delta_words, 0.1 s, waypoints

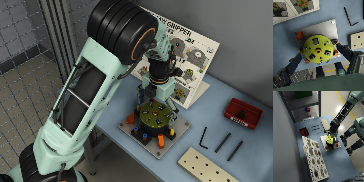R 77 772 596, 0 100 0, 74 0 -68, 134. Base. Camera 867, 0 74 67, 100 -1 0

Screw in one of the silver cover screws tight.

R up 35 ccw 3 close 40 B500500500
